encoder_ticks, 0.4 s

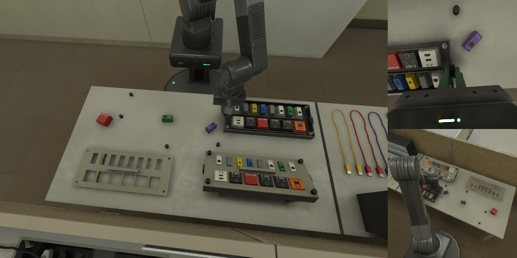R joints -30 41 103 0 36 30, 451 155 774, 0 1 -100, 0 -100 -1, 13. Torso joints 380. Base. Camera 843 76 1430, -41 -6 -91, -10 99 -2
1703,2511,3224,2052,2452,2389,13,380,0,0,2048

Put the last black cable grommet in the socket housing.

1699,2524,3222,2049,2449,2396,0,380,0,0,2048
